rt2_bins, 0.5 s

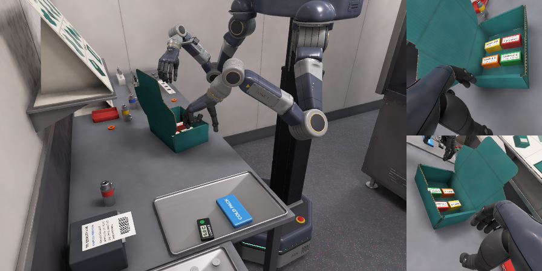R 437 -242 172, 14 15 -98, 65 73 21, 52, tips 15 13 124, 21 80 125, 4 80 125, -13 81 122, -27 83 109. L 480 152 119, 0 0 -100, -68 73 -1, 86, tips 15 4 125, 24 -97 126, 6 -97 125, -10 -40 66, -21 -39 59. Base. Camera 840 926 570, -37 -79 -50, -89 45 -4

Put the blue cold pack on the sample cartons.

0 128 128 128 128 128 128 117 128 128 128 128 128 128 128 128 128 128 128 128 128 128 128 139 214 126 128 128 191 27 128 128 128 128 128 128 128 128 128 128 128 128 128 128 128 128 128 128
